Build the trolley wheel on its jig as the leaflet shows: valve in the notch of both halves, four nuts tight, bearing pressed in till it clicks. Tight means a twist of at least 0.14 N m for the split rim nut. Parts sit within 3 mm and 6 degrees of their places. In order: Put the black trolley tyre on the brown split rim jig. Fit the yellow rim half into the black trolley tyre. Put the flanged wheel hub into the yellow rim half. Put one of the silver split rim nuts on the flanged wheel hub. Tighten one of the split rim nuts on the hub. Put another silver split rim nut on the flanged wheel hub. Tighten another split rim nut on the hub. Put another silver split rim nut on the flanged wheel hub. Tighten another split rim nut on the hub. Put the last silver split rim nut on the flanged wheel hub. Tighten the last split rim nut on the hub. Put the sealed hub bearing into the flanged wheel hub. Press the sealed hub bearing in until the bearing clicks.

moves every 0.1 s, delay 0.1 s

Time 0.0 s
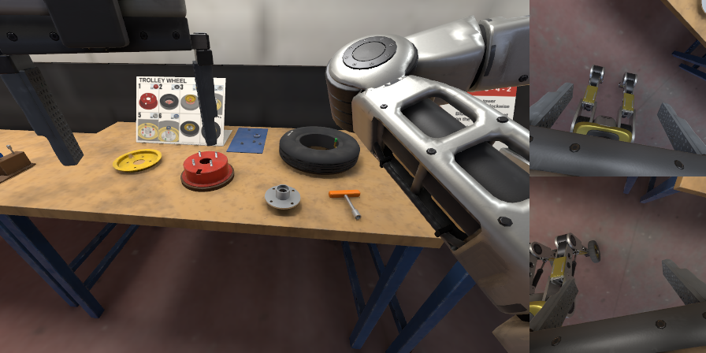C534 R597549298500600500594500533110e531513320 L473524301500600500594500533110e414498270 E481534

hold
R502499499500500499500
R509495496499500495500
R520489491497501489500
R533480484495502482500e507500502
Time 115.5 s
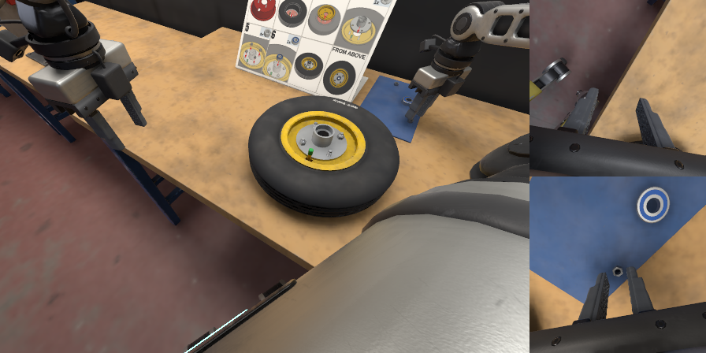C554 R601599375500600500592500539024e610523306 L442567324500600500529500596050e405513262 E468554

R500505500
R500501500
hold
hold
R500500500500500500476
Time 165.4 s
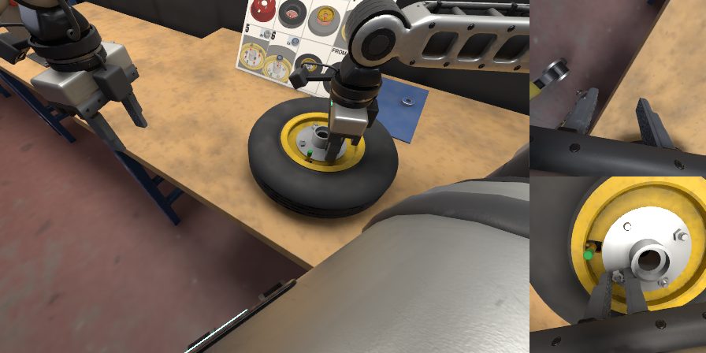C554 R534583328500600500507500600017e605528314 L442568324500600500529500596050e405513262 E468554

R500500500501441500500
R500500500500441500500
R500500500500441499500
R500500500500441500500
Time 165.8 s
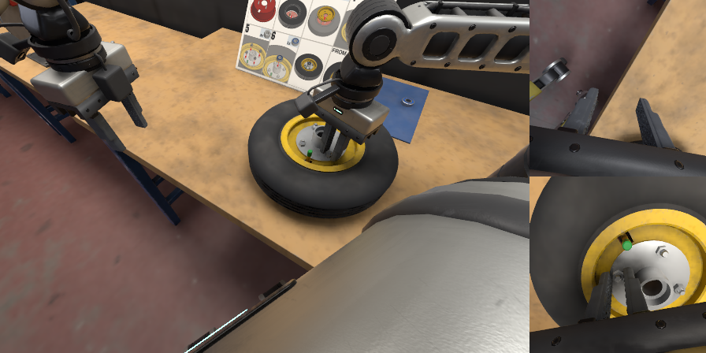C554 R534583328500600500421500561017e605528315 L442568324500600500529500596050e405513262 E468554

R500500500500441500500
R500501500500441500500e501498500
R500502500500441500500
R500502500500441500500
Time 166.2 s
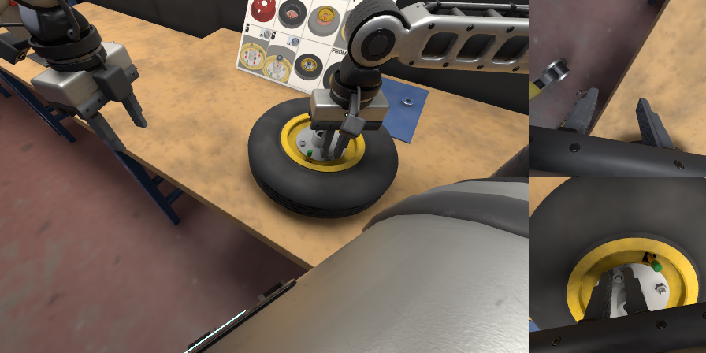C554 R534584327500600500401500489017e605528315 L442568324500600500529500596050e405513262 E468554

R500502500500445500500
R500501500500465500500
hold
hold
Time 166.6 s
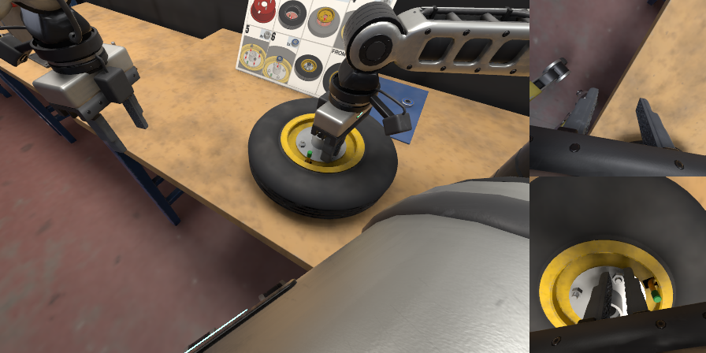C554 R534585328500600500433500425017e605528315 L442569324500600500529500596050e405514262 E468554

hold
R500501500500524500483
R500501500500548500500
R500500500500558500500
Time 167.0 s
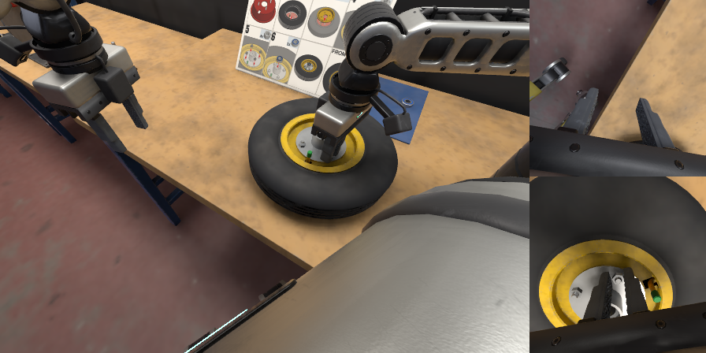C554 R534585328500600500425500434015e605528315 L442569324500600500529500596050e405514262 E468554

R500500500500559500500
R501500500500559500500
R501500500500559500500
R501500500500559500500
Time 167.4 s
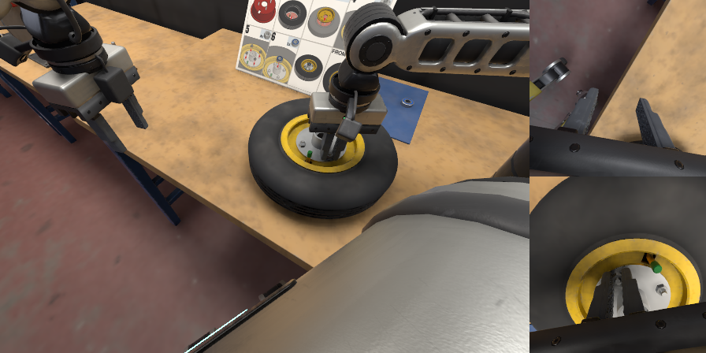C554 R533585327500600500403500524012e605529315 L442569324500600500529500596050e405514262 E468554

R501500500500559500500
R501500500500559500500
R501500500500559500500
R501500500500559500500
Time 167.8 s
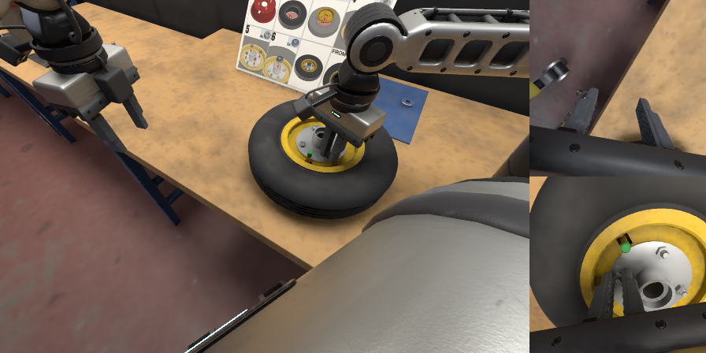C554 R533585327499600500456500590012e605529314 L442569324500600500529500596050e405514262 E468554

R501500500500559499500
R501500500500559499500
R501500500500559500500
R501500500500559500500
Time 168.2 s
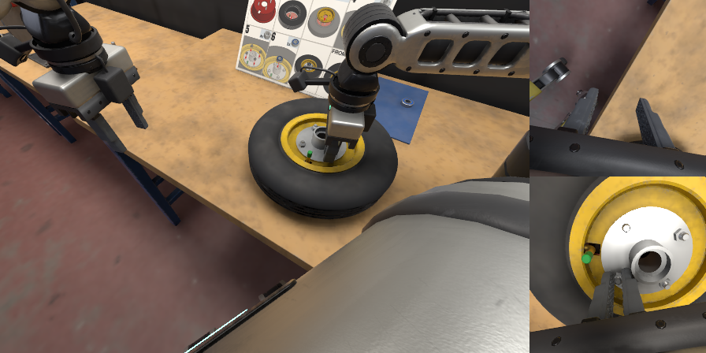C554 R533585328500600500531500595012e604529315 L442569324500600500529500596050e405514262 E468554

R501500499499559500500
R501500499499559500500
R501500499500559500500
R501500499500559500500
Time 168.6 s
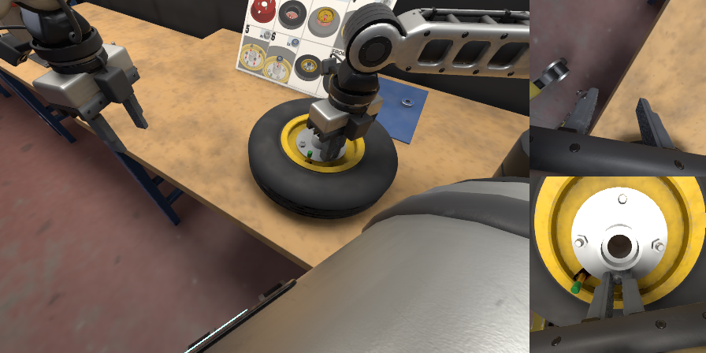C554 R533585328500600500596500527012e604529315 L442569324500600500529500596050e405514262 E468554

R501500499500559500500
R501500499500559500500
R501500499500559500500
R501500499500559500500
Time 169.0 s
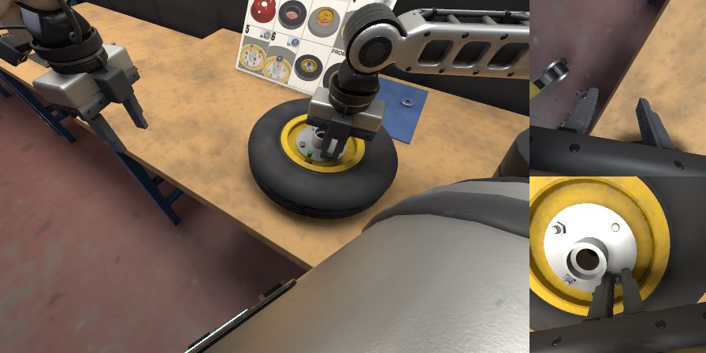C554 R534585328500600500588500453012e605529315 L442569324500600500529500596050e405514262 E468554

R500500499500555500500e500496500 Le501500500
R500500499500535500500
hold
hold
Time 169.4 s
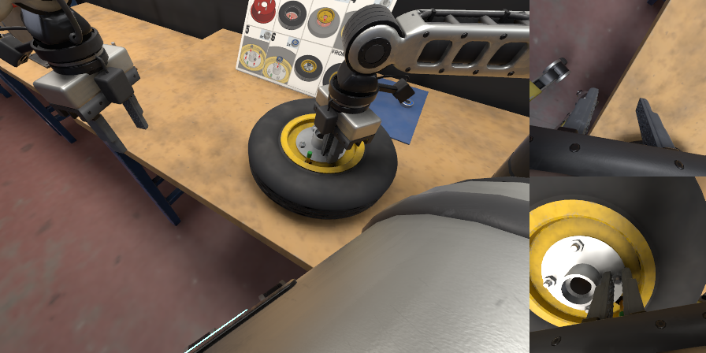C554 R534586328500600500533500405012e604529315 L442569324500600500529500596050e405514262 E468554

hold
R500499500500476500514
R500498500499451500505
R499497500500441501500
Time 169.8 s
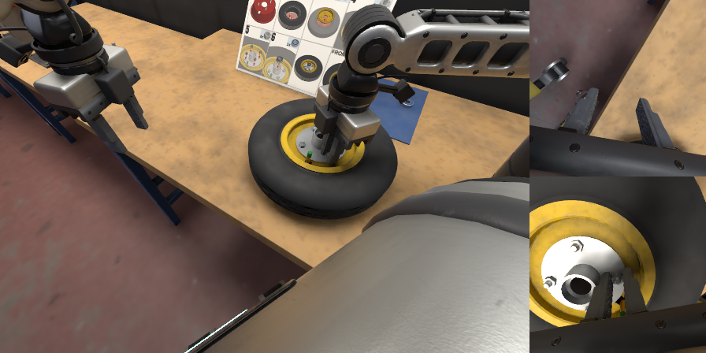C554 R534585327501600500553499415022e604529315 L442569324500600500529500596050e405514262 E468554

R499498500500441500500
R500498500500441500500
R501499500500441500500
R500500500500441500500
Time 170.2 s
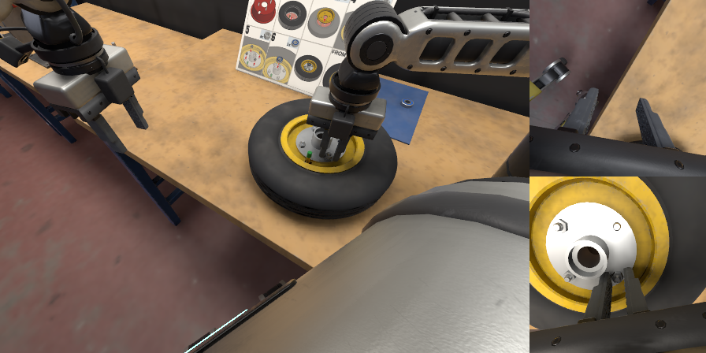C554 R533584328500600500597500476017e605529315 L442569324500600500529500596050e405514262 E468554

R500500500500441500500
R500500500500441499500
R500500500500441499500
R500500500500441500500
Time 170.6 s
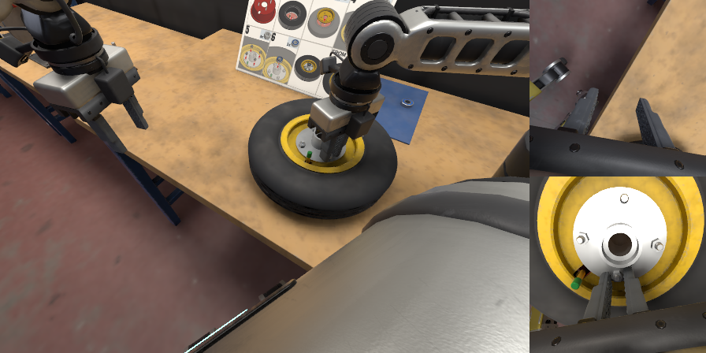C554 R534584327500600500581500559017e605529315 L442569324500600500529500596050e405514262 E468554

R500500500500441500500
R500500500500441500500
R500500500500441500500
R500500500500441500500
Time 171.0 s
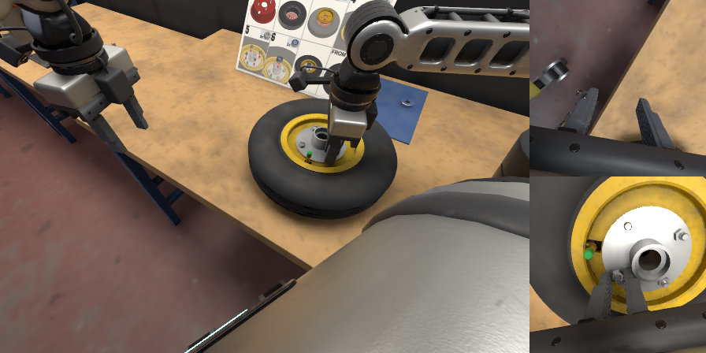C554 R534584327500600500495500600017e605529314 L442569324500600500529500596050e405514262 E468554

R500500500500441500500
R500500500500441500500
R500500500500442500500
R500500500500442500500
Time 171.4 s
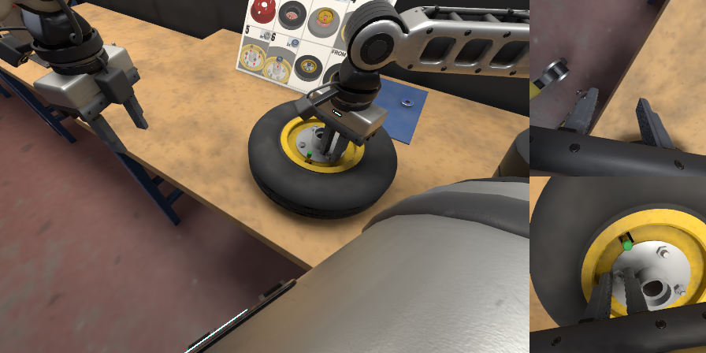C554 R534584327500600500421500561017e605529314 L442569324500600500529500596050e405514262 E468554

R500500500500441500500
R500501500500441500500
R500502500500441500500
R500503500500441500500
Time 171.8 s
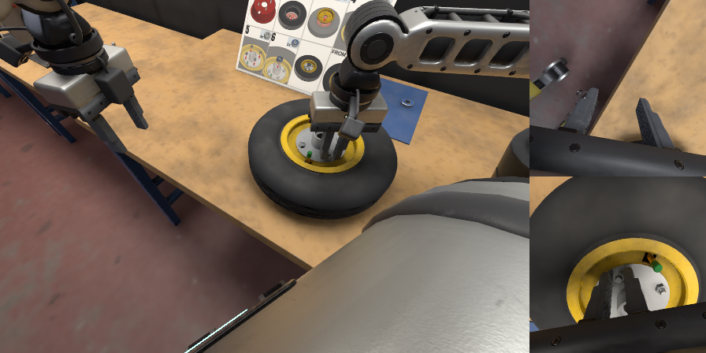C554 R534585327500600500402500479017e605530315 L442569324500600500529500596050e405514262 E468554

R500502500500445500500
R500501500500465500500
hold
R500500500500498500500
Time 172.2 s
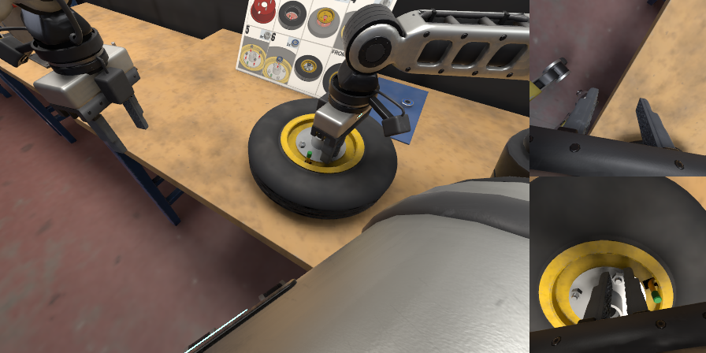C554 R534585327500600500434500425017e604530315 L442569324500600500529500596050e405514262 E468554

hold
hold
R500500500500524500483
R500500500501549500500
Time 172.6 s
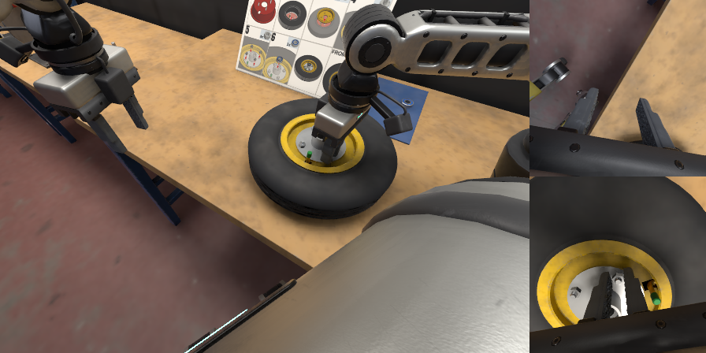C554 R534585327500600499425500434013e604530315 L442569324500600500529500596050e405514262 E468554

R500500501501559500500
R500500501500559500500
R501500501500559500500
R501500501500559500500
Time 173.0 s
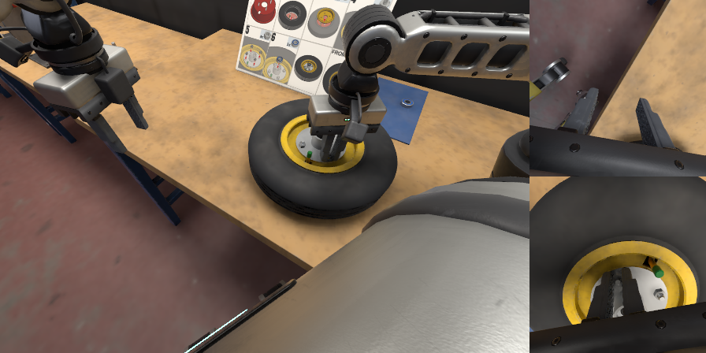C554 R533586327500600500400500503012e605530315 L442569324500600500529500596050e405514262 E468554

R501500501500559500500
R501500501500559500500
R501500501500559499500
R502500501500559499500
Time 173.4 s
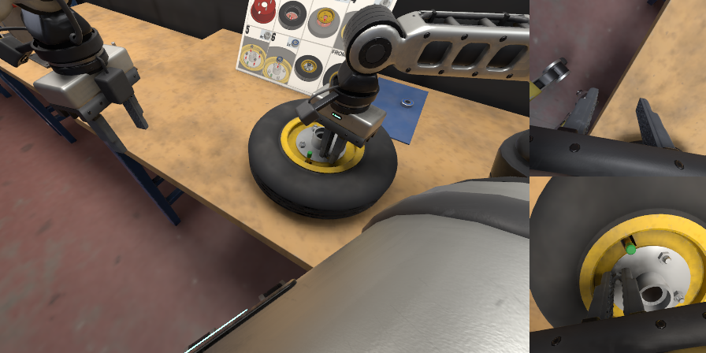C554 R533586327499600500438500579012e605530315 L442569324500600500529500596050e405514262 E468554

R502500500500559500500
R502500500500559499500
R502500500500559499500
R502500500500559500500
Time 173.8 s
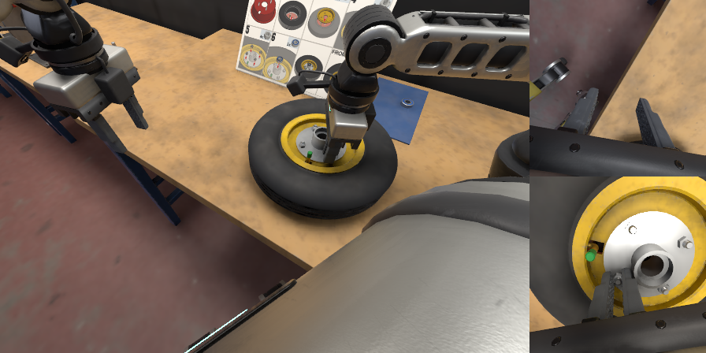C554 R533586328500600500531500595012e605530315 L442569324500600500529500596050e405514262 E468554

R502500499500559500500
R502500499499559499500
R502500499499559499500
R502500499499559500500
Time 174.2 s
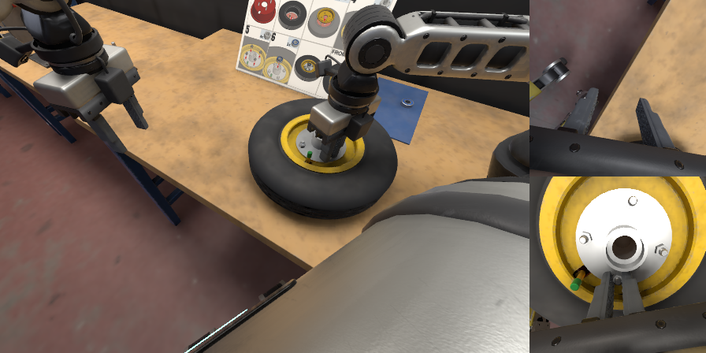C554 R533586328500600500593500537012e605531315 L442569324500600500529500596050e405514262 E468554

R501500499500559500500
R501500499500559500500
R501500499499559500500
R501500499499559500500
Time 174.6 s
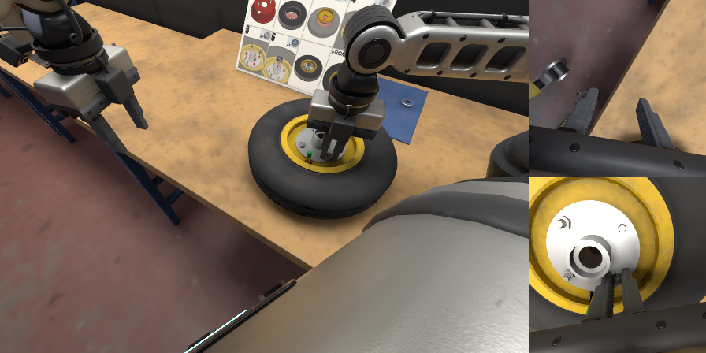C554 R534586328500600500588500453012e605531315 L442569324500600500529500596050e405514262 E468554

R500500499500559500500
R500500499500555500500
R500500499500534500500
R500500499500513500500
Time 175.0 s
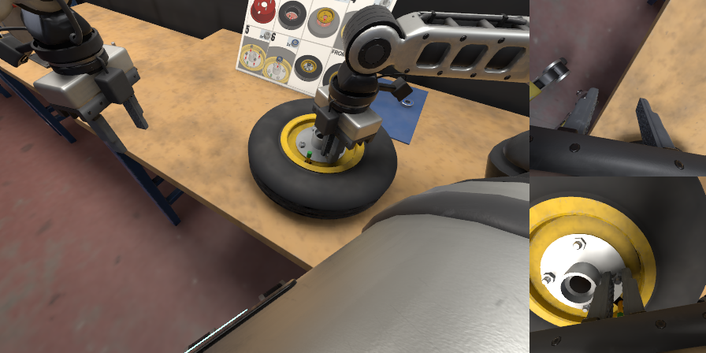C554 R534586328500600500534500406012e605531315 L442569324500600500529500596050e405514262 E468554

hold
hold
R500499499500475500514
R500498499500451500505
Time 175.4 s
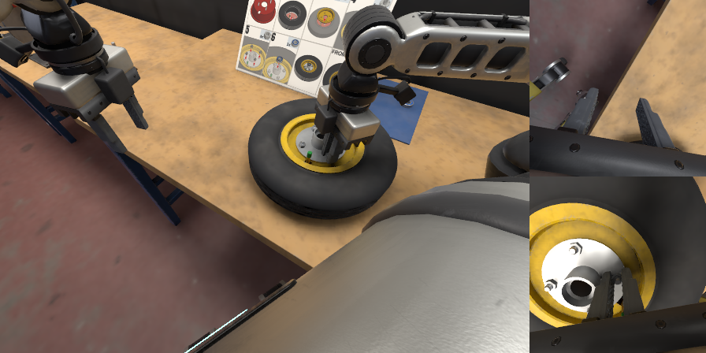C554 R534586327500600500544500410021e605531314 L442569324500600500529500596050e405514262 E468554

R500497500500441500500
R499497500500440500500
R500498500500441500500
R501499500500441500500
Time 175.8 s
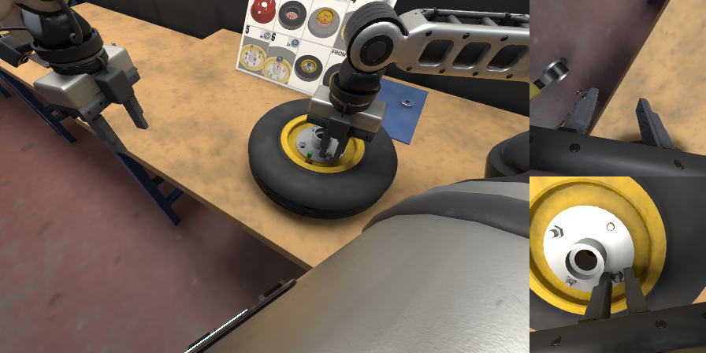C554 R533585327500600500594500466017e605531314 L442569324500600500529500596050e405514262 E468554

R500500501500441500500
R500500500500441500500
R500500500500441499500
R500500500500441499500
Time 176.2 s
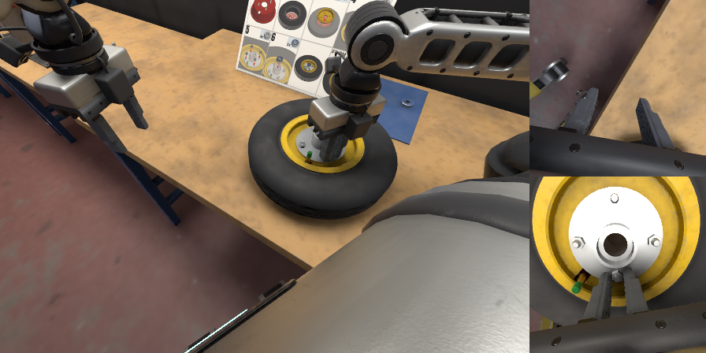C554 R534585327500600500581500559017e605531314 L442569324500600500529500596050e405514262 E468554

R500500500500441500500
R500500500500441500500
R500500500500441500500
R500500500500441500500
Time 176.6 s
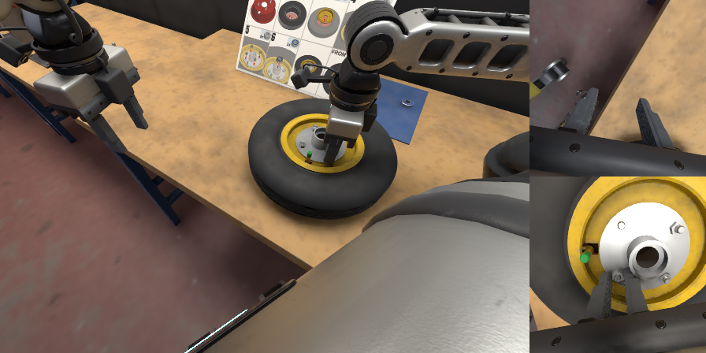C554 R534585327500600500517500599017e605531314 L442569324500600500529500596050e405514262 E468554

R500500500500442500500
R500500500500442500500
R500500500500441500500
R500500500500441500500
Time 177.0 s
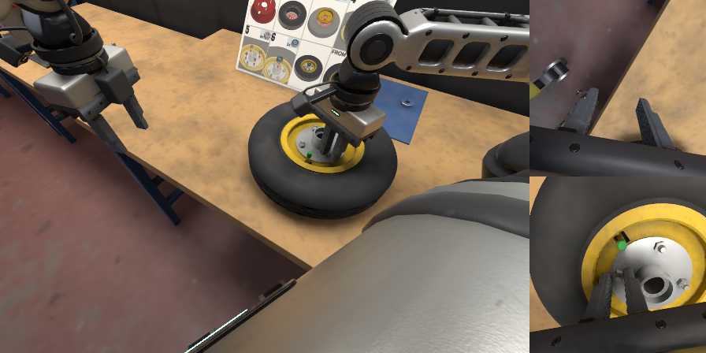C554 R534585327500600500428500569017e605531314 L442569324500600500529500596050e405514262 E468554

R500500500500441500500
R500500500500441500500
R500501500500441500500
R500502500500441500500
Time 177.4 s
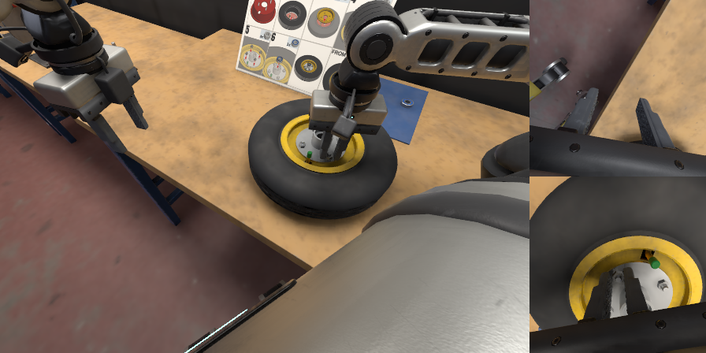C554 R534585327500600500401500489017e605531315 L442569324500600500529500596050e405514262 E468554

R500502500500441500500
R500502500500445500500
R500502500500465500500
hold
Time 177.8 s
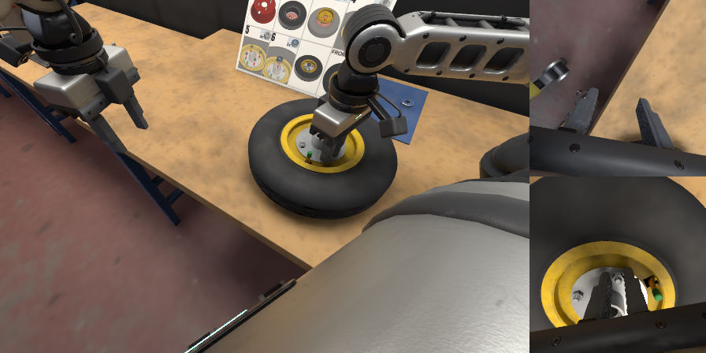C554 R534586327500600500433500426017e604532315 L442569324500600500529500596050e405514262 E468554

hold
hold
R500500500500524500483
R500500500500548500500
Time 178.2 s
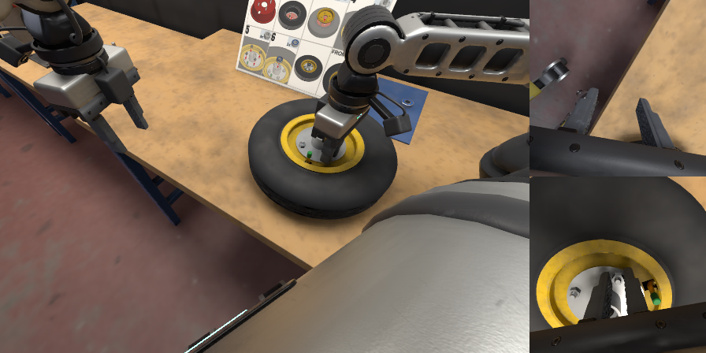C554 R534586327500600500425500434017e604532315 L442569324500600500529500596050e405514262 E468554

R500500500500558500500
R500500501501559500500
R501500501501559500500
R501500501500559500500
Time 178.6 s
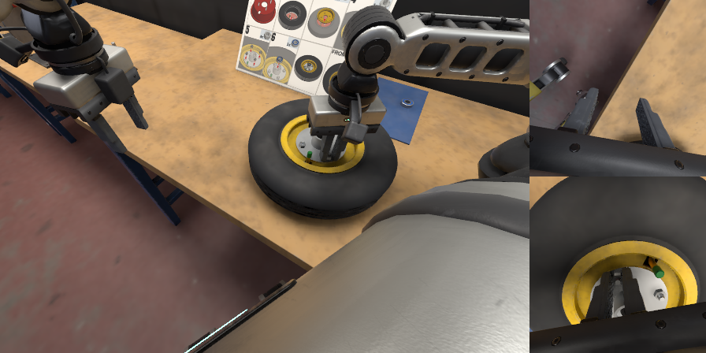C554 R533586327500600500401500514014e605532315 L442569324500600500529500596050e405514262 E468554

R501499501500559500500
R501499501500559500500
R501499500500559500500
R501499500500559499500
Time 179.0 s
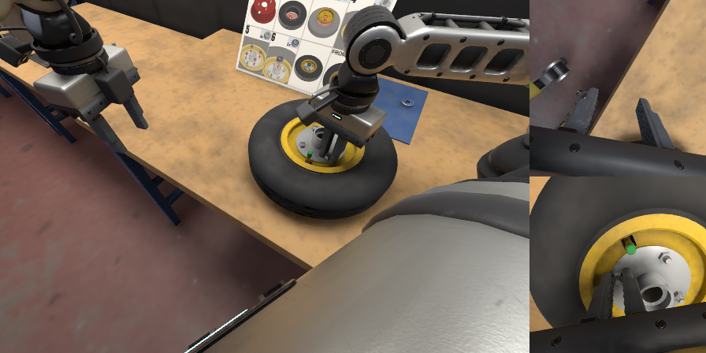C554 R533586327499600500438500578014e605532314 L442569324500600500529500596050e405514262 E468554

R501499500500559499500
R501499500500559500500
R501499500500559500500
R502499500500559500500
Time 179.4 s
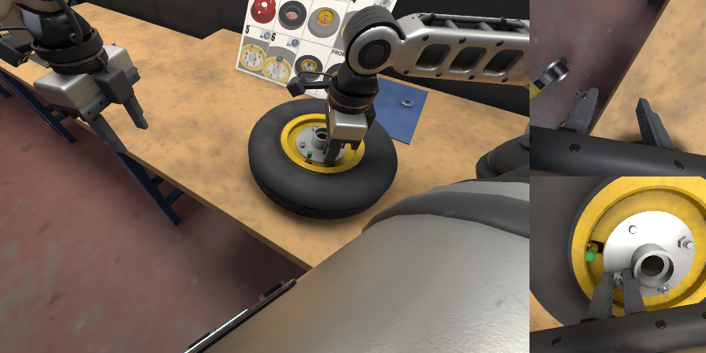C554 R533586328500600500531500595014e605532314 L442569324500600500529500596050e405514262 E468554

R501499500500559500500
R501499500500559500500
R501499499499559500500
R501499499499559500500
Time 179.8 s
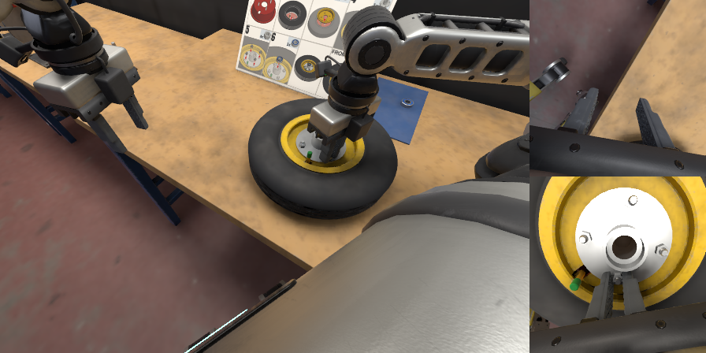C554 R533586328500600500593500537013e605532314 L442569324500600500529500596050e405514262 E468554

R501499499500559500500
R501499499500559500500
R501499499500559500500
R501499499500559500500
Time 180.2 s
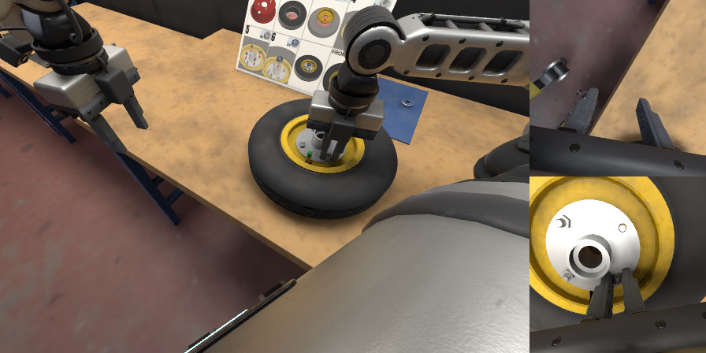C554 R534586328500600500588500453013e605532314 L442569324500600500529500596050e405514262 E468554

R501499499500559500500
R500499499500555500500
R500499499500535500500
R500499499500513500500
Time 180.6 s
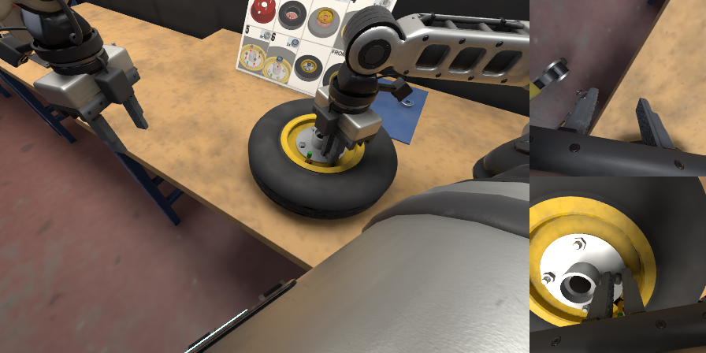C554 R534586328500600500537500407012e604532314 L442569324500600500529500596050e405514262 E468554

hold
hold
R500498500499476500514
R500497500499451500505
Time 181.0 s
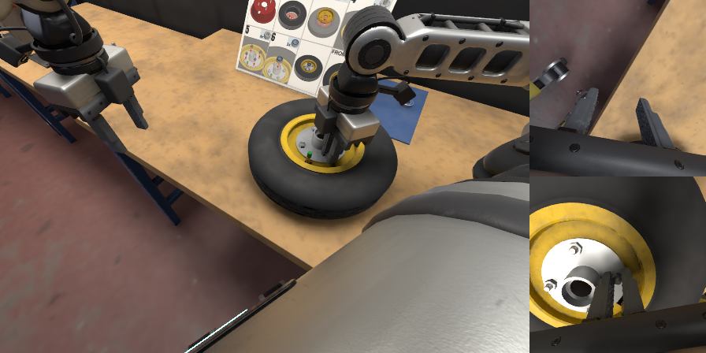C554 R534586328500600500536500407012e604532314 L442569324500600500529500596050e405514262 E468554

R500497499500441500500
R499497500500441500500
R500498500500441500500
R500499500500441500500
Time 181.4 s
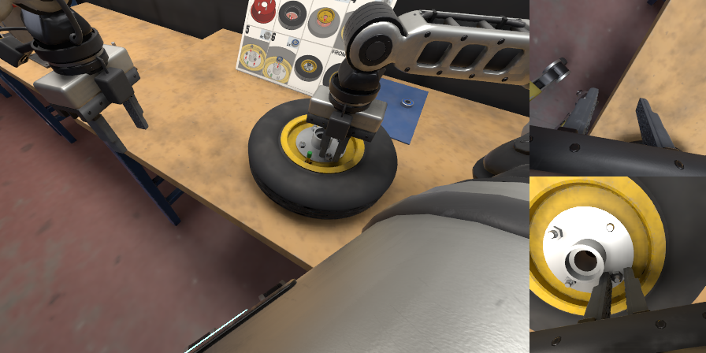C554 R534585328500600500597500476017e604532315 L442569324500600500529500596050e405514262 E468554

R500500500500441500500e500497501
R500500500500441500500
R500500500500441500500
R500501500500441500500
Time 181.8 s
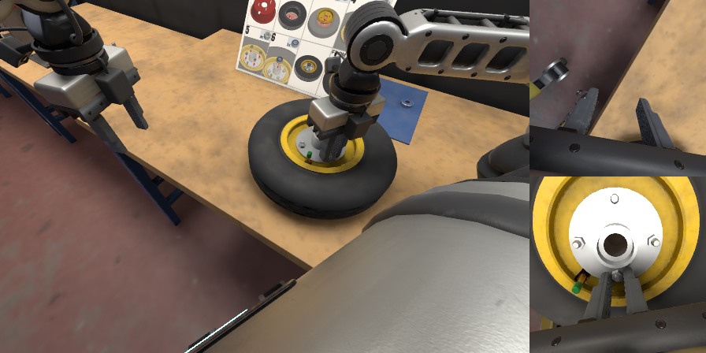C554 R534585328500600500587500550017e605532314 L442569324500600500529500596050e405514262 E468554

R500500500500441500500
R500500500500442500500
R500500500500441499500
R500500500500441500500
